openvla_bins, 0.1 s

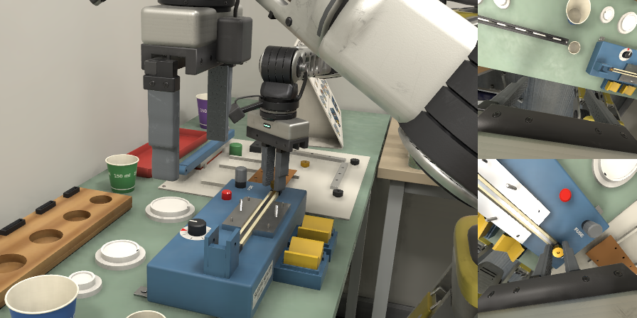R 63 40 1001, -4 95 32, -63 -27 73, 21. L -40 -13 499, -4 95 32, 31 -29 90, 110. Base. Camera 1261, 4 -95 -32

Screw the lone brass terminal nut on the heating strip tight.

128 128 128 128 137 131 41 128 128 128 128 128 128 255 128 128 128
